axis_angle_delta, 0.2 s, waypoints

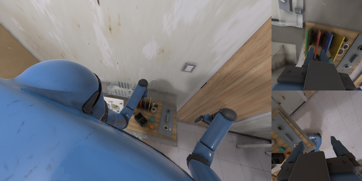R 547 -251 216, 0 0 -100, 0 -100 0, 94. L 474 275 167, 0 0 -100, 41 -91 0, 25. Base. Head 38 55. Camera 87 44 936, 45 35 -82, 62 -79 0

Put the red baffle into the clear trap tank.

left position: 0.0 -0.1 -0.8
base: 0.0 0.0 0.0
